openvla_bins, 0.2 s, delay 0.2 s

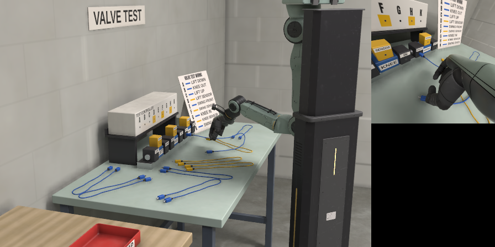R 127 78 2485, -40 90 20, -7 -24 97, 11, tips 22 35 128, 23 78 131, 8 53 89, -13 48 79. Base. Camera 748, -1 -97 -24

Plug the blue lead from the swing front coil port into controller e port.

127 135 127 127 125 127 25 128 128 128 128 128 128 128 128 128 128 128 128 128 128 128
